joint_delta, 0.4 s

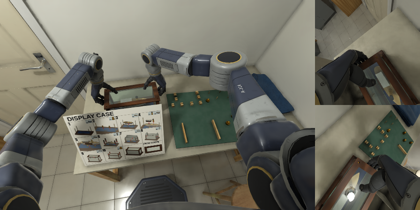R joints 5 79 -101 42 85 -79 127, 606 -53 978, -3 50 -87, 4 -87 -50, 66, tips 15 6 124, 21 87 125, 4 88 125, -13 88 121, -27 88 109. L joints 23 61 -65 56 46 -95 119, 594 179 979, 3 -50 -86, 5 -86 50, 66, tips 15 -6 125, 21 -87 125, 4 -87 125, -12 -88 122, -27 -89 109. Torso joints 729. Base. Head -9 56. Camera 106 -10 1577, 54 -8 -84, -15 -99 0

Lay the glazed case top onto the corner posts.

R500501479501514514503501t500500500i500500501m500499500r500500501l500502499 L505502481498511513505499t500500500i499501500m500500500r500500500l500499500 B500500500
